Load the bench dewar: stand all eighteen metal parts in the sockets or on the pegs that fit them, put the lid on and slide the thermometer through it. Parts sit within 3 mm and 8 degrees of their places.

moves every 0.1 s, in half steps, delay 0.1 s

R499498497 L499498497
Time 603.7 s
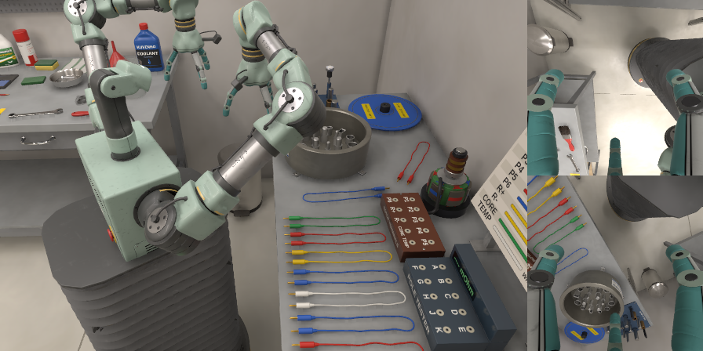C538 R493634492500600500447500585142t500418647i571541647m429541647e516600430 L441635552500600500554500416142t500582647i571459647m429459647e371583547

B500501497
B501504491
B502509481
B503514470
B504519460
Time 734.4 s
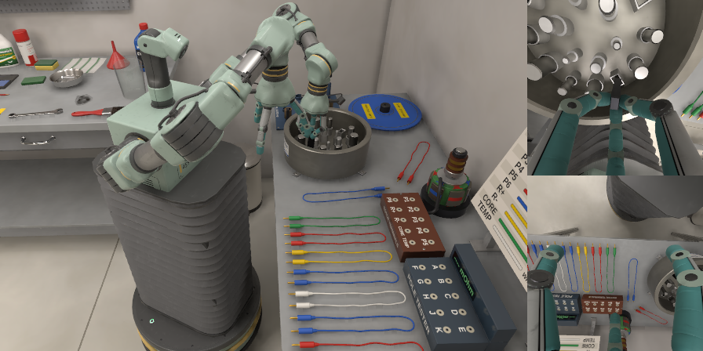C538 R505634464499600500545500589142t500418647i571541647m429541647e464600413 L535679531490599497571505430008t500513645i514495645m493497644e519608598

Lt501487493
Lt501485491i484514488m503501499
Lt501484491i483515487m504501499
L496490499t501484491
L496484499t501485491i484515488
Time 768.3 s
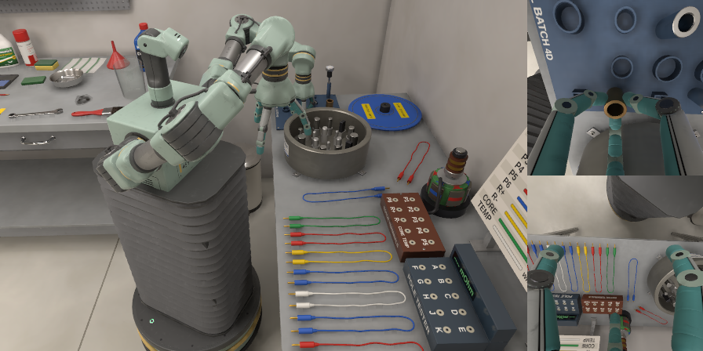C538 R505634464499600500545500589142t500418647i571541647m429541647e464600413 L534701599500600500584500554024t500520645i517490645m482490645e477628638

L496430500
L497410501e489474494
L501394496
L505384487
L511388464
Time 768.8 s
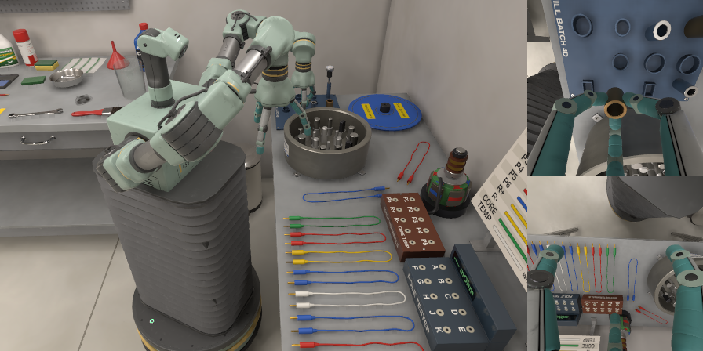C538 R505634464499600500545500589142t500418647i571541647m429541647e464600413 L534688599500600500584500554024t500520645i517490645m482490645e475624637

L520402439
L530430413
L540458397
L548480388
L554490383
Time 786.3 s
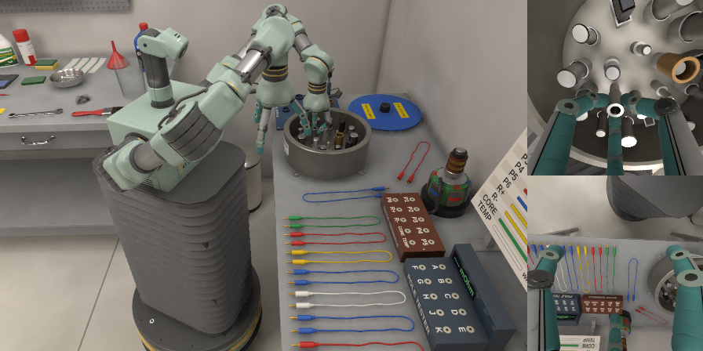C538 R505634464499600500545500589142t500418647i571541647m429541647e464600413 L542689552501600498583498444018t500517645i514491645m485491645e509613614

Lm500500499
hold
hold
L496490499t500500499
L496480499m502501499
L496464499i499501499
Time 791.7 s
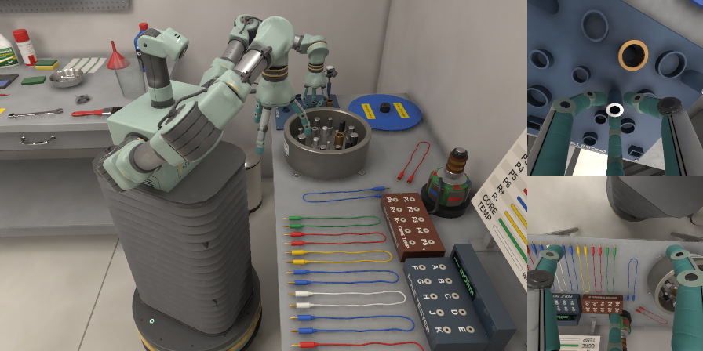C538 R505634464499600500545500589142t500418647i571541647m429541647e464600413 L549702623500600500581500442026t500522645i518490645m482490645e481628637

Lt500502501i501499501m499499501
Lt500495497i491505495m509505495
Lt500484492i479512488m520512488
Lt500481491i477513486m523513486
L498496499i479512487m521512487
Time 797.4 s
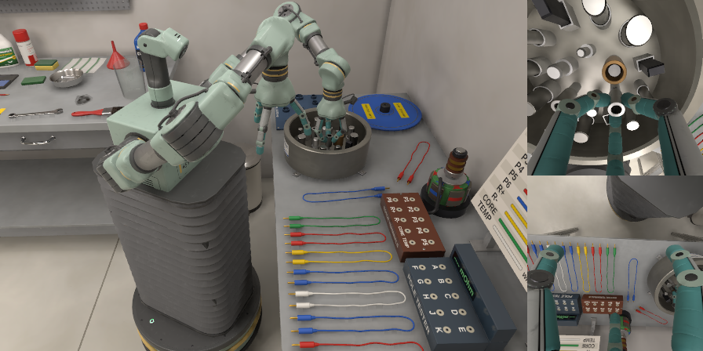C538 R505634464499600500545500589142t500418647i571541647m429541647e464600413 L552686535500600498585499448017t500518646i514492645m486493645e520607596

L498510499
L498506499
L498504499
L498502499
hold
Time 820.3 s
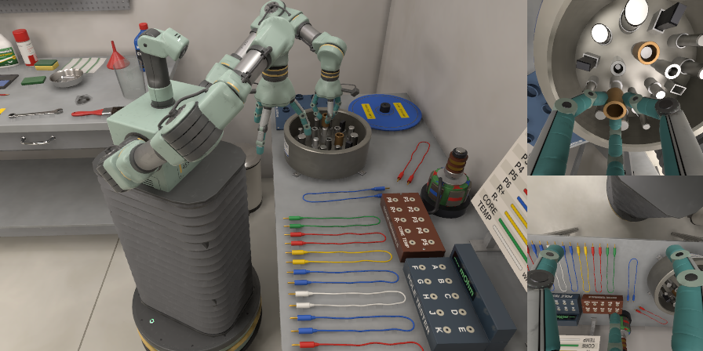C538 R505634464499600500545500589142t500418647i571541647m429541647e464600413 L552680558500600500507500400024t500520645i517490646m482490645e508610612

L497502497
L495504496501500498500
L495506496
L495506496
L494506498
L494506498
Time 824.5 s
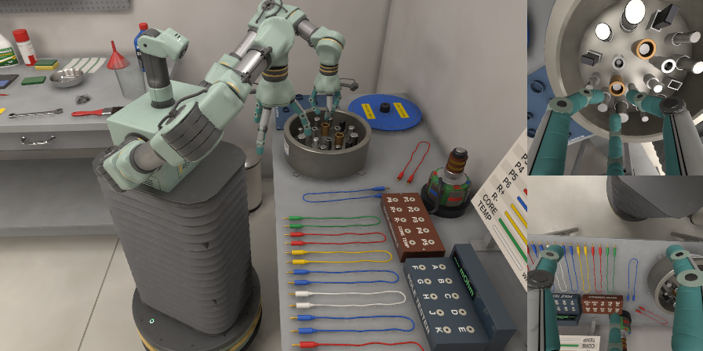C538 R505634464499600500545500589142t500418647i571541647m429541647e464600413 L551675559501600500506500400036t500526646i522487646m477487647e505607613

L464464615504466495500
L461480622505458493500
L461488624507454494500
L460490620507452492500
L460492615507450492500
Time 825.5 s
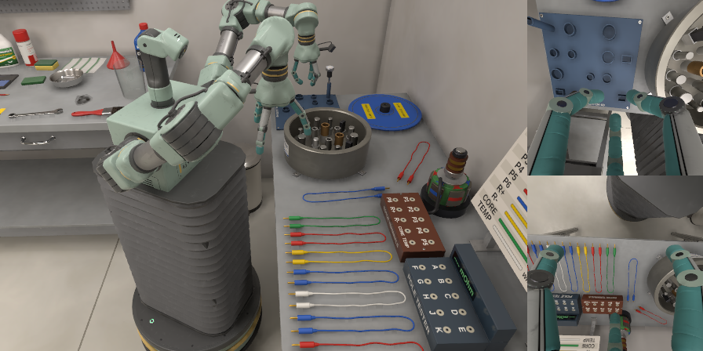C538 R505634464499600500545500589142t500418647i571541647m429541647e464600413 L539665602508599507557502418036t500526646i522487646m477487647e472612632

L471496596507450492500
L471496591507452492500
L471498590507452492500
L472500588507452492500
L473504590507450492500e465510508
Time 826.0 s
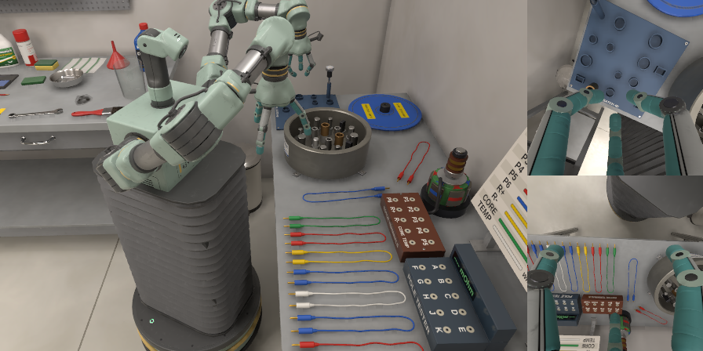C538 R505634464499600500545500589142t500418647i571541647m429541647e464600413 L533665623510598515583500444036t500526646i522487646m477487647e460613634

L473504590505450491500
L472504592505450491500
L472506594505450491500
L472508594507450492500
L472510594508452490500
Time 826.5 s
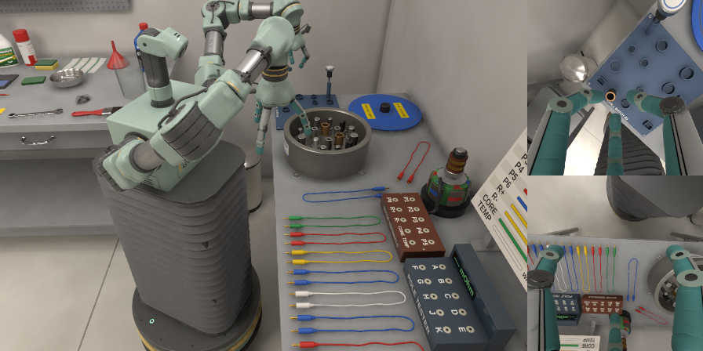C538 R505634464499600500545500589142t500418647i571541647m429541647e464600413 L528666641509597522597497476036t500526646i522487646m477487647e453614635

L473512597508452490500
L470514598505452491500
L468516603505452491500e494524511
L467518607505452491500
L465518613507452492500
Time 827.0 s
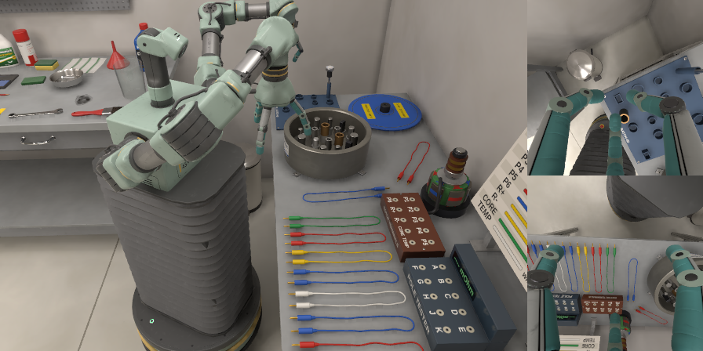C538 R505634464499600500545500589142t500418647i571541647m429541647e464600413 L523669661506596528599491509036t500526646i522487646m477487647e449617636

L465516611507454492500
L468512605507460494500
L472512592505466493500
L475512580504474495500
L478512566504480495500
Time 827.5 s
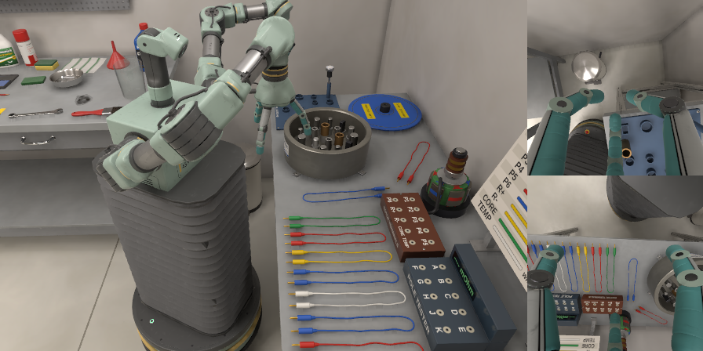C538 R505634464499600500545500589142t500418647i571541647m429541647e464600413 L517673683502595532592486537036t500526646i522487646m477487647e450621638

L482508555503484497500
L485506541
L489502530503492499500
hold
L495498507
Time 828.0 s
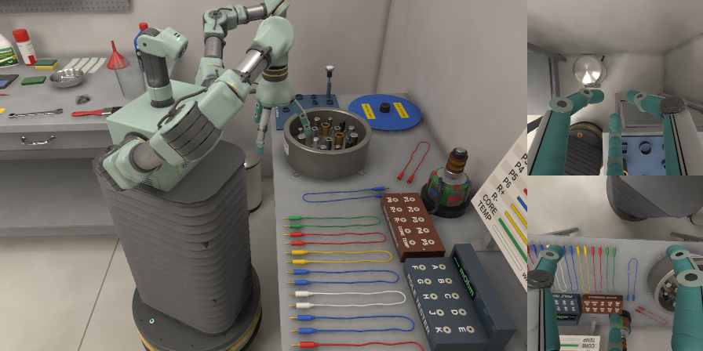C538 R505634464499600500545500589142t500418647i571541647m429541647e464600412 L514675693500594534587483547036t500526646i522487646m477487647e452624639

hold
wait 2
R496500499 L498496499e506510502
R496506499
R496512499e502514505 Le507514498
R498520499e502522505 Le510512497
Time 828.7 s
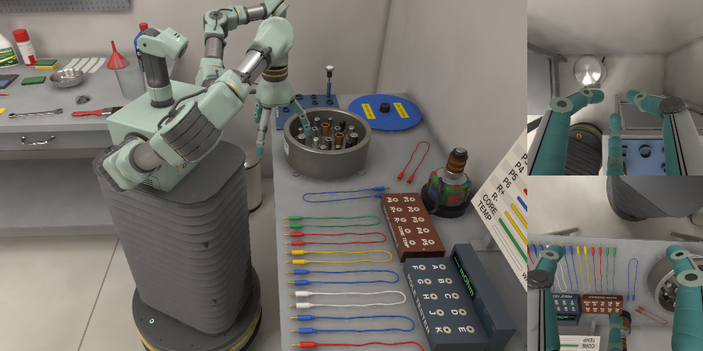C538 R505635464499600500545500589142t500418647i571541647m429541647e464600412 L513675695500594535586483548036t500526646i522487646m477487647e452625640

R498526499e502530505 L496494499e511516493
R496532499e502536505 Le512518492
R496538499e502540505 Le512520492
R496544500e501546503 Le514522490
R496548499e503550503 Le517524489
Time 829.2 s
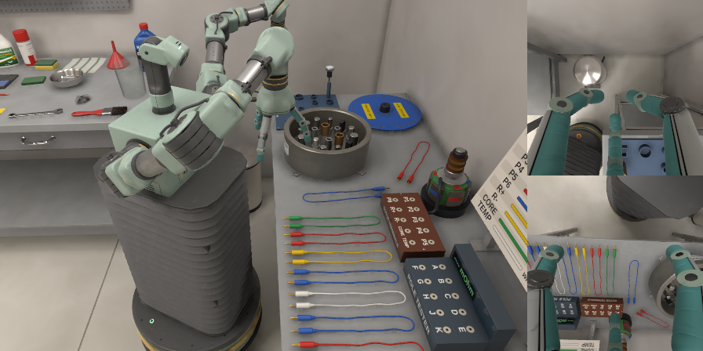C538 R505640464499600500545500589142t500418647i571541647m429541647e464606413 L513675695500594534586483548036t500526646i522487646m477487647e453628638

R496552499e503554503 Le517524487
R496556499e503556503 Le520526486
R496556499e503558503 Le521526484
R498558499e503558503 Le523528483
R498556499e503558503 Le525528484
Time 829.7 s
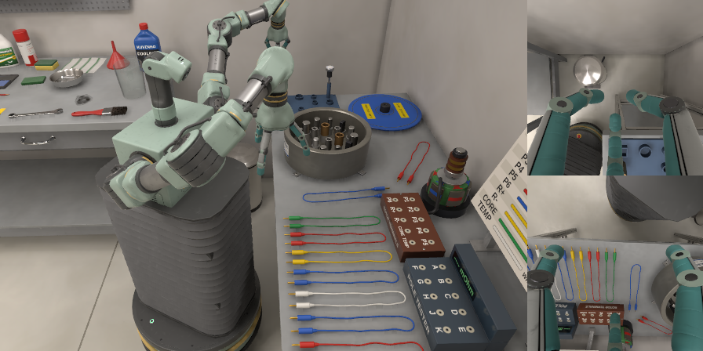C538 R505650464499600500545500589142t500418647i571541647m429541647e464617412 L513675695500594534586483548036t500526646i522487646m477487647e456632636

R498556499e503558503 L498498499e525528484
R496552500e502556505 Le528528483
R496550500e500552504 Le528528483
R496544499e500548504 Le527526484
R496538499e500542504 Le524524486
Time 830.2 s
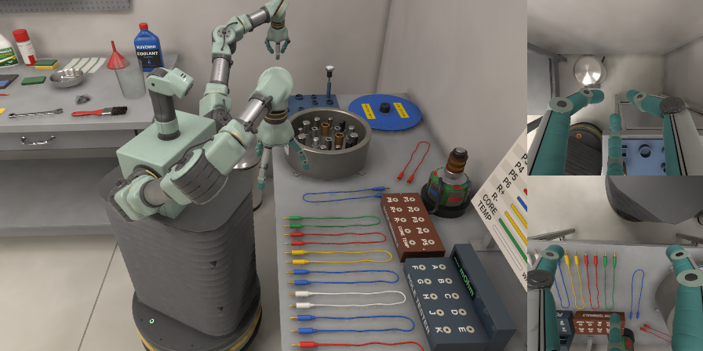C538 R505663464499600500545500589142t500418647i571541647m429541647e464628413 L513675695500594534586483548036t500526646i522487646m477487647e460638632

R496532499e503536503 L496498499e521520489
R498528499e503530503 Le521518491
R498520499
R498514499
hold
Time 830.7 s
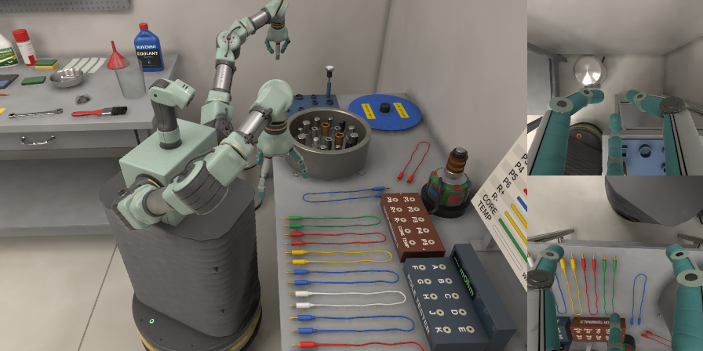C538 R505670464499600500545500589142t500418647i571541647m429541647e464635413 L513675695500594534586483548036t500526646i522487646m477487647e464641630

hold
hold
hold
R490496492
R483494483
R469492469
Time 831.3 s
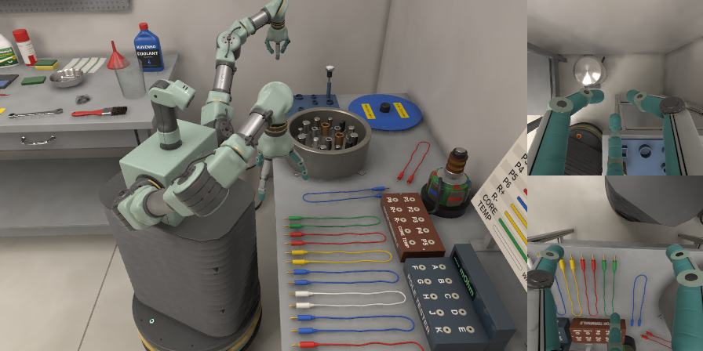C538 R505671464499600500545500589142t500418647i571541647m429541647e464636412 L513675695500594535586483548036t500526646i522487646m477487647e464641630

R456488456
R442484442
R429478431
R419472419
R412470410
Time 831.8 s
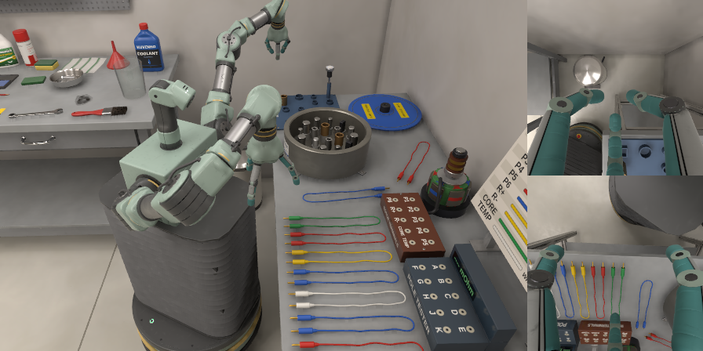C538 R497668456500600500545500589142t500418647i571541647m429541647e456636404 L513675695500594535586483548036t500526646i522487646m477487647e464642630

R408468402
R404468401
R403468400
R401468399e362486464
R400468401
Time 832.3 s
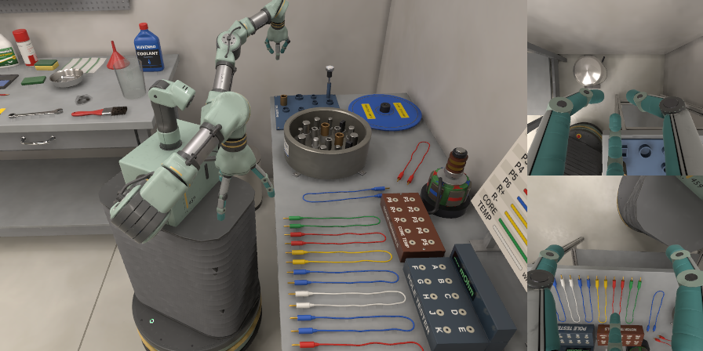C538 R479663437500600500545500589142t500418647i571541647m429541647e435634391 L513675695500594534586483548036t500526646i522487646m477487647e464642630

R400468406
R408470413
R418472421
R430478429
R437482439
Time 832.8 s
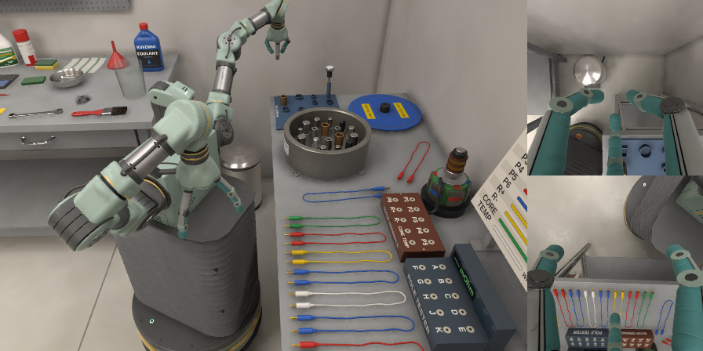C538 R461657418500600501545500589142t500418647i571541647m429541647e408632387 L513675695500594534586483548036t500526646i522487646m477487647e465642630

R447484448
R454486457
R466488466
R476492474
hold
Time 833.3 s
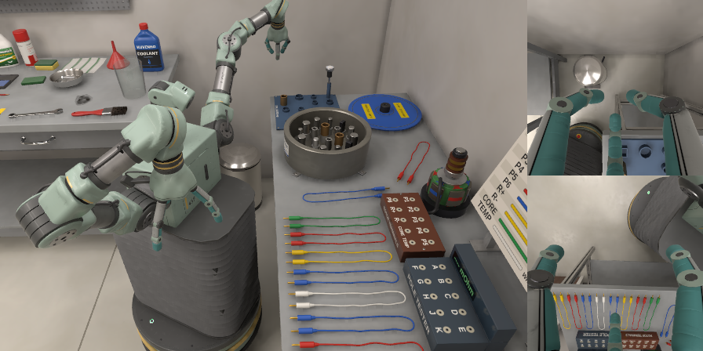C538 R451654408500600501545500589142t500418647i571541647m429541647e394631388 L513675695500594535586483548036t500526646i522487646m477487647e465642630

hold
R495498496
R496498499
hold
hold
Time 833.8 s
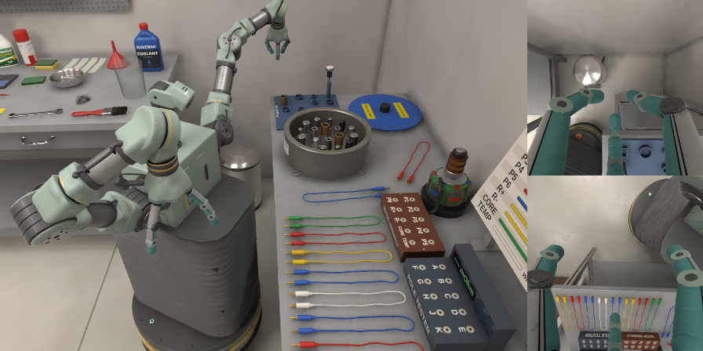C538 R450653406499600500546500589142t500418647i571541647m429541647e392631389 L513675695500594535586483548036t500526646i522487646m477487647e465642630

hold
hold
R496498499
R494498498
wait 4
R498502499 L498502499
R498516499e503518499 L498516499e502518501
R498536499e501536498 L498534499e502536501
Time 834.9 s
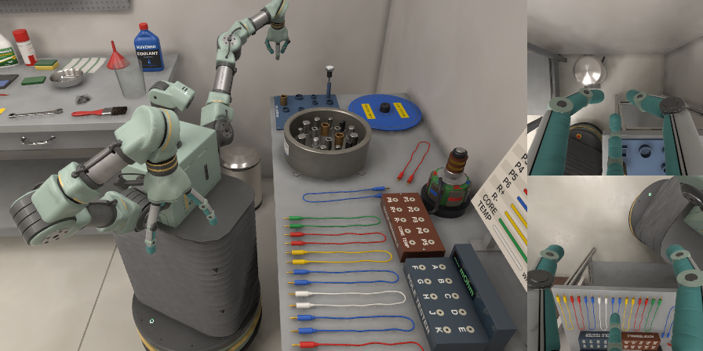C538 R449653406499600500546500589142t500418647i571541647m429541647e392631389 L513675695500594535586483548036t500526646i522487646m477487647e465642630

R496554499e501556496 L496552499e499554502
R496562499e501562496 L496560499e499560502
R496558499e500560500 L496556499e500560500
R496546500e500548506 L496544499e505550498
hold
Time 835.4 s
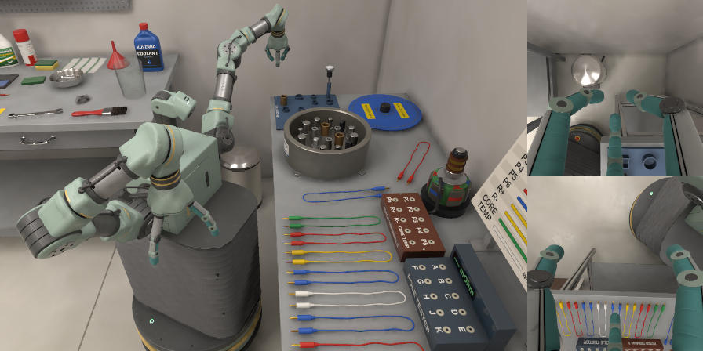C538 R449663406499600500545500589142t500418647i571541647m429541647e392641388 L513685695500594534586483548036t500526646i522487646m477487647e464651630

hold
R498500499
hold
hold
hold
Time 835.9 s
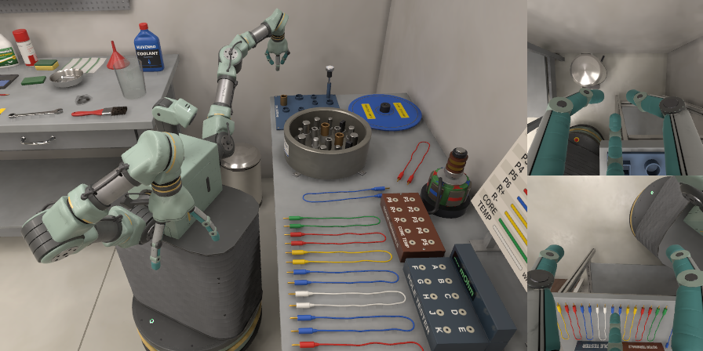C538 R449666406500600500545500589142t500418647i571541647m429541647e392644389 L513688695500594535586483548036t500526646i522487646m477487647e465655630

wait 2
L499498497 B500501500
L498498495
L498498493 B500503501
L497498490 B500504502
L498496489 B500505502
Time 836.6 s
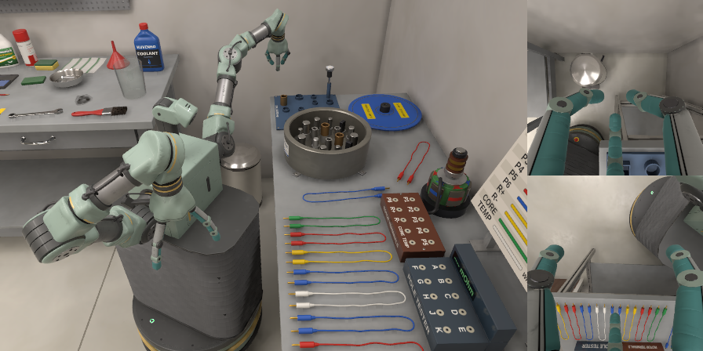C538 R449666406499600500545500589142t500418647i571541647m429541647e392644389 L513689695500594535586483548036t500526646i522487646m477487647e464655630

L499498487498502499500 B499505502
L498496482 B499506502
L499496478 B499507502
L499498478 B500508503
L501498475500502500500 B500509503
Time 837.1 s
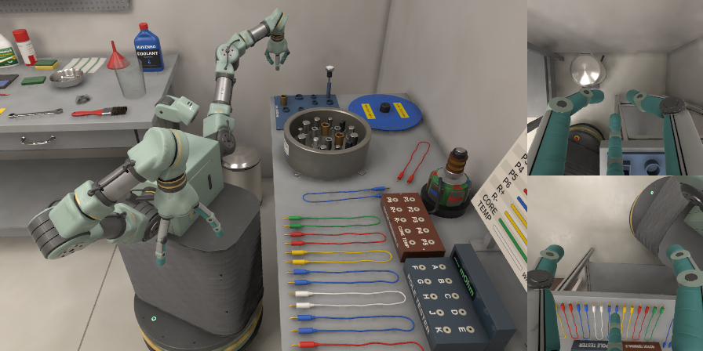C538 R451666410500600500545500589142t500418647i571541647m429541647e394644392 L513688695500594534586483548036t500526646i522487646m477487647e462654633

L499498474 B499510504
L498498471 B499510504
L497498469500502500500 B499511504
L497496467 B499512504
L501496464500502500500 B499513504
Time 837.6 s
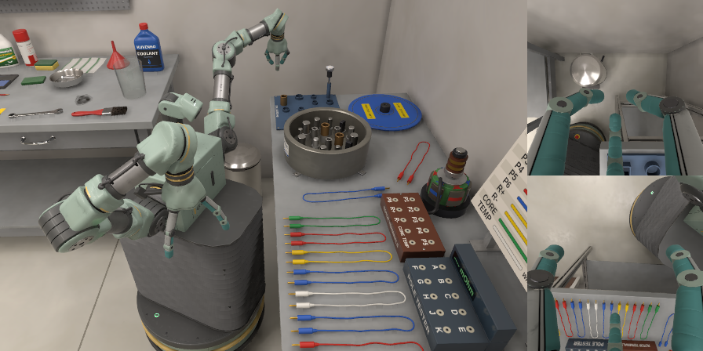C538 R455666415500600500544500590142t500418647i571541647m429541647e398644396 L513688696500594534586483548036t500526646i522487646m477487647e458653637

L501498464 B499513505
L501498462500502500500 B499513505
L500496460500502500500 B499514505
L499496457500504500500 B499515505
L500498455 B499516506
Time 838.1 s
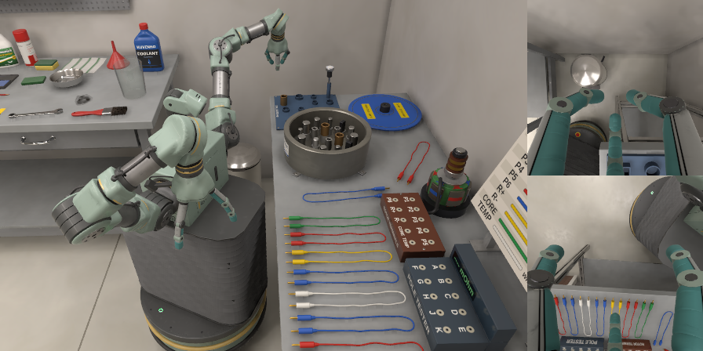C538 R459666421499600500542500591142t500418647i571541647m429541647e402644402 L513688696499594535586483548036t500526646i522487646m477487647e455651642

L500500455498504499500 B499516506
L500498453 B499517506
L501498451e482500498 B499517506
L501496451500502500500 B499517506
L499498451500504500500 B499517506
